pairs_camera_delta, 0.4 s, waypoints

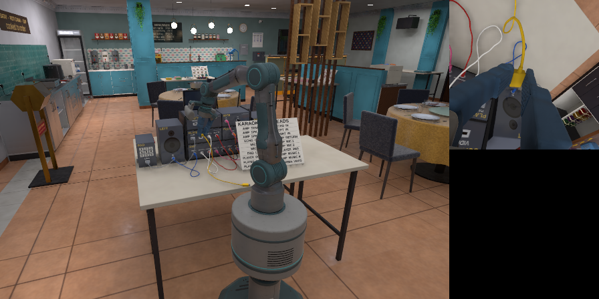R -135 -85 1490, -23 90 38, -78 6 -62, 18. Base. Camera 1511, -1 -93 -36

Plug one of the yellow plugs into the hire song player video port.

position x=+0 y=+0 z=+3 rotation rx=+0.0 ry=+0.3 rz=+0.5 grip=-18
